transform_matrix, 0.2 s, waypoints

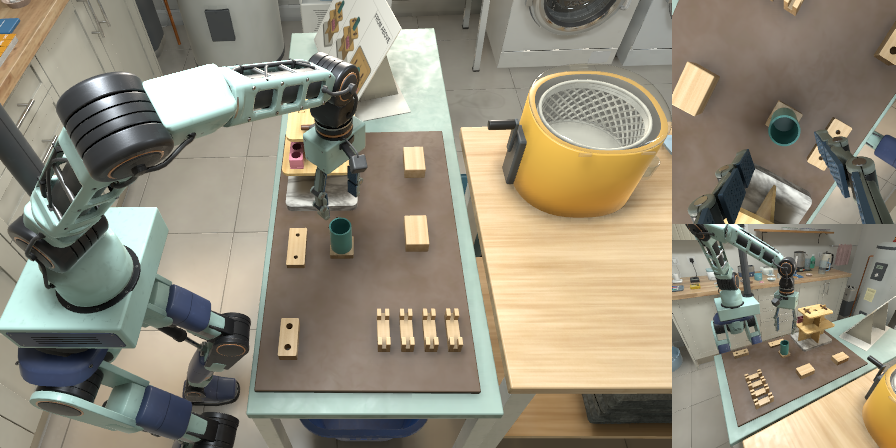R 464 174 187, 0 0 -100, -70 -71 0, 70. Base. Camera 515 -478 953, -6 61 -79, 100 3 -5
matrix: 0.712 -0.702 -0.004 0.464 -0.702 -0.712 0.000 0.174 -0.003 0.003 -1.000 0.187; gripper: 0.070
base: 0.000 0.000 0.000

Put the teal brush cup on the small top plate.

matrix: 0.710 -0.704 0.002 0.463 -0.704 -0.710 0.003 0.174 -0.001 -0.003 -1.000 0.148
